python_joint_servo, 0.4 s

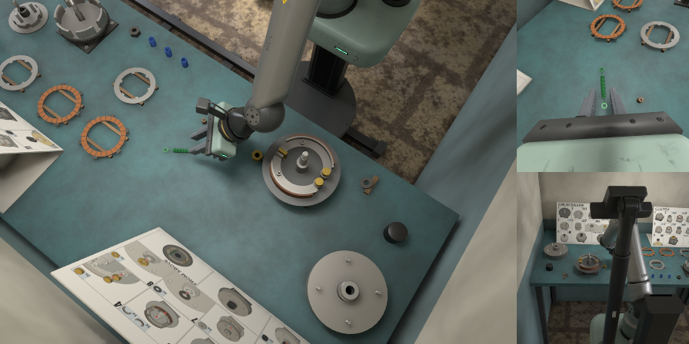R joints -17 35 -4 108 -66 44 -56, 605 -5 52, 38 -58 -72, -84 -54 0, 25. Torso joints 485. Camera 811 318 863, -27 -19 -94, -58 81 0
arm.servo_j([-0.305, 0.607, -0.066, 1.882, -1.155, 0.760, -0.970])
arm.gripper.move(0.025)
torso.move(0.485)

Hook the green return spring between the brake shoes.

arm.servo_j([-0.311, 0.673, -0.090, 1.878, -1.207, 0.716, -0.897])
